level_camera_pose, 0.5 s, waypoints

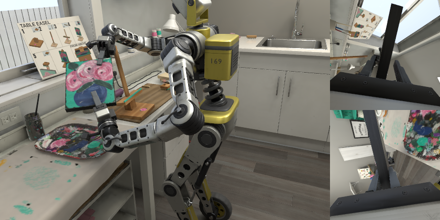R -283 275 1121, -11 55 -83, -5 83 55, 21. L -281 368 973, -41 -53 75, 6 -83 -55, 50. Base. Camera 617, -2 40 92, 100 4 0
R429569530489555417495583555021 L430592493459447575506417445050 B500500500

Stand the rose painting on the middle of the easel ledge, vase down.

R430568535489558419486579559000 L434602481459447575507417445050
